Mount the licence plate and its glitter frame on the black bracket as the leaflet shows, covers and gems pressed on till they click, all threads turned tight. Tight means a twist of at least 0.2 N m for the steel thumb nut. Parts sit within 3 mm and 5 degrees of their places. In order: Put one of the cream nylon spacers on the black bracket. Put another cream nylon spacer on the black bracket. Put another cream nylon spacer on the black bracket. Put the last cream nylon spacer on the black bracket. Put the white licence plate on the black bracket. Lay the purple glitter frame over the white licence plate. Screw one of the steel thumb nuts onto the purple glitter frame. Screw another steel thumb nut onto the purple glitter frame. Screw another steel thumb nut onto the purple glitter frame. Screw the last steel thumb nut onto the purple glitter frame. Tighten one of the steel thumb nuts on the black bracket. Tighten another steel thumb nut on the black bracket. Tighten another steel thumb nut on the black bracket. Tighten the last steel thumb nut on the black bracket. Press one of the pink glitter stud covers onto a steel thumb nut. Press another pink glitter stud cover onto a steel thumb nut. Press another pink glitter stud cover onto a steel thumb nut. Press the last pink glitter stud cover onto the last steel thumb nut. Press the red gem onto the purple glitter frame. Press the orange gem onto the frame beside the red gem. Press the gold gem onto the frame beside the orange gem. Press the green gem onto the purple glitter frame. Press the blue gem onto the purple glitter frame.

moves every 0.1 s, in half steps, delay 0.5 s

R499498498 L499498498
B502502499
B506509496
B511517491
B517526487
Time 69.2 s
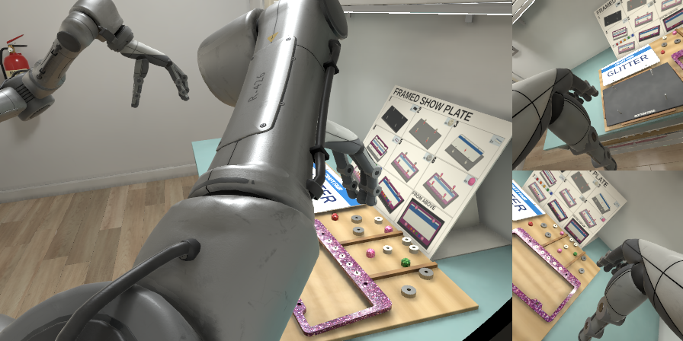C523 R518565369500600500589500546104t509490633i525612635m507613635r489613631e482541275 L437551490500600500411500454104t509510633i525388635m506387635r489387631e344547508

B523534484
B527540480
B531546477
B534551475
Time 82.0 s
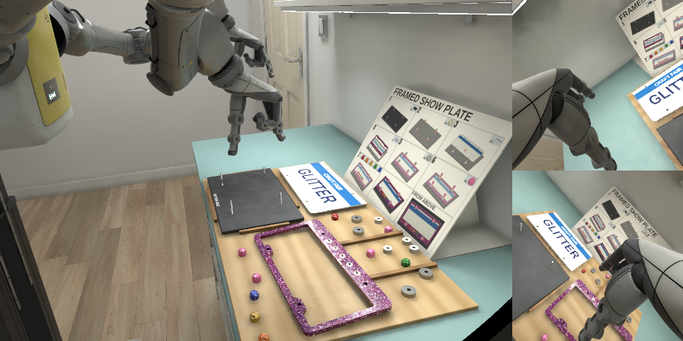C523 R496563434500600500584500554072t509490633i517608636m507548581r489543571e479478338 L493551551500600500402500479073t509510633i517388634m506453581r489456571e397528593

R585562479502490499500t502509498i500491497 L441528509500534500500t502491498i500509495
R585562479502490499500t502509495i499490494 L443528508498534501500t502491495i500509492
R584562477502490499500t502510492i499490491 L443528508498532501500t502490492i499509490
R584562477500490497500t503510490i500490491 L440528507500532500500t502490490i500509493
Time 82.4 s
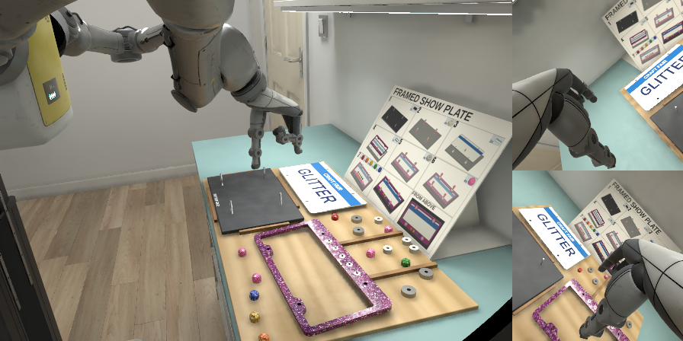C523 R507572432500600500582500557061t510498634i517603636m507548581r489543571e480482337 L484556553500600500400500493059t510502634i517400636m506453581r489456571e386527595

R582562478502490496500t502510493i501491494e521538530 L440528507500534500500t502490493i501509496
R582564478503490497500t502509496i501491497e523538538 L440528507498534501500t502491497i501510499
R582562478502490499500t501507499e523542541 L443528508498532501500t501493499i500505500
R582564478500490497500i501495500 L446528508498526501500t501495500i501504500
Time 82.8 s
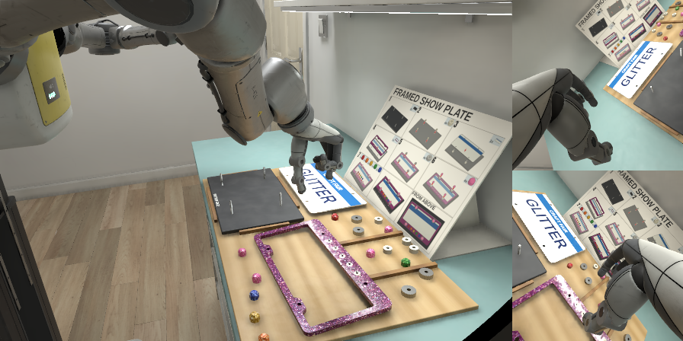C523 R526586428499600500578501563041t512511631i516589631m507548581r489543571e482489338 L471562554500600500402500519040t512489631i517413629m506453581r489456571e369520597

R578564480500490497500t500503500i500496500 L448524508500520500500t500496500i500502500
R555564487t500503500 L466514503500512500500t499502501i500501500
R530556492500496497500t499499499i500496499m500500499 Lt500499499i501506498m500500499r500500499
R513534494t500504499i501492498m500500497r500500498 L496498498500500503500t500498500i500501500m500499500r500501500
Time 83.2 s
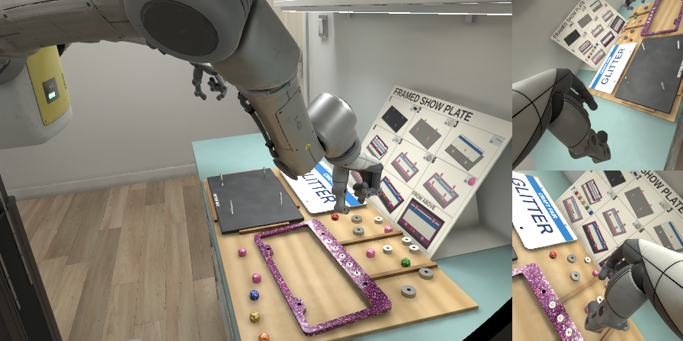C523 R544600424500600500572500569023t515523622i517577623m507548581r489543571e486496345 L459569556500600500409500543022t515477622i517425623m506453580r489456571e355509597

R503510497t500500501i500501500m500499500r500500501 Lt500496499i500502500
Rt500505500i500498500m500499500r500500499 Lt501492499i501505499m500500498r500500498
Rt500501500i499504501m500500502r500500501 Lt500499500i500499500m500500501r500499500
Lm500500501r500500501
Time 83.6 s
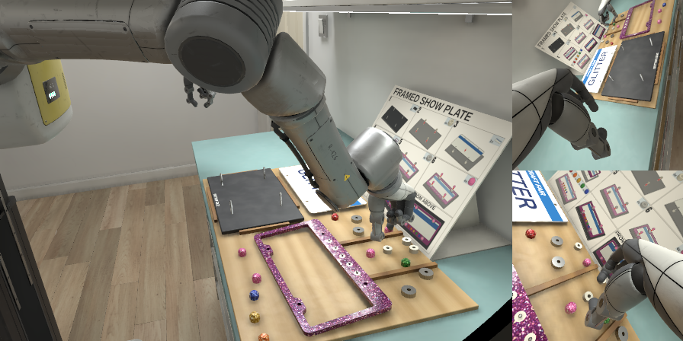C523 R558613421500600500568500573017t516527622i518573623m507547580r489543571e491506356 L451573557501600500416501554018t516475623i518427624m506453580r489456571e348502595

Rt500499500
L496496498
R497498497 L495496497
hold
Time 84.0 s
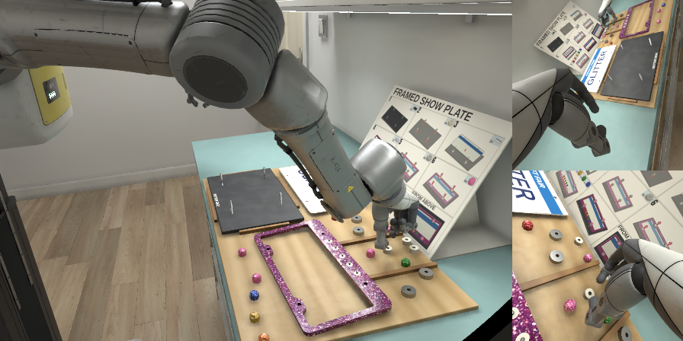C523 R560616421501600500568499574012t516530622i518570623m507547579r489543570e491510357 L451573557500600500416500554010t517469622i519432623m507453579r489457570e348502596

hold
hold
R497510500
R497522500
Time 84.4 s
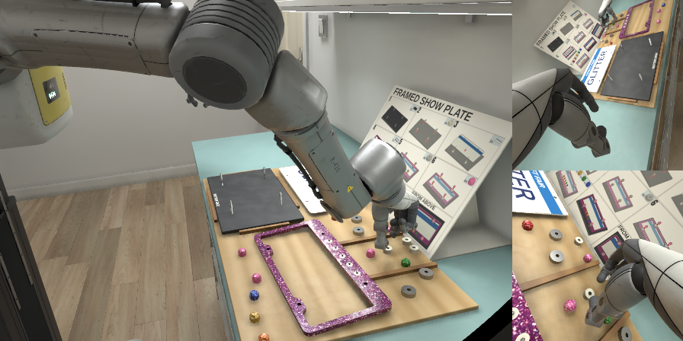C523 R560616421501600500568499574014t516529622i518572623m507547580r489543571e491511357 L451573557500600500416500554014t516471622i518428623m507453580r489457572e348502596

R499526498
R499524498
R497516497
R497508497
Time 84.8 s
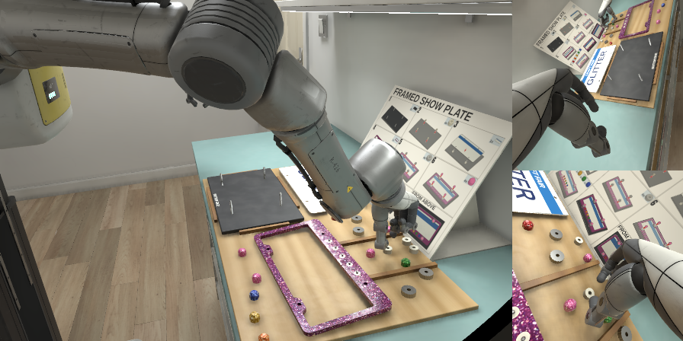C523 R559616421501600500568499574014t516529622i518572623m507547580r489543571e491511357 L450573557500600500416500554014t516471622i518428623m507453580r489457572e348502595

hold
hold
hold
Rt500503500i500497500
